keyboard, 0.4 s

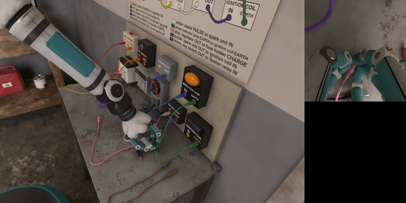R 29 529 463, 56 83 -6, -36 18 -92, 9, tips 0 -12 144, 10 -4 144, 6 8 144, -5 14 146, -12 -8 146. Base. Camera 553, 3 59 80, 100 -5 0

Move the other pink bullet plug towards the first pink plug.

> a30 r15 w2 q1 x9 thumb 0 1 -1 index -3 1 -1 middle -1 -1 -1 ring 2 -2 -1 little 2 0 -1
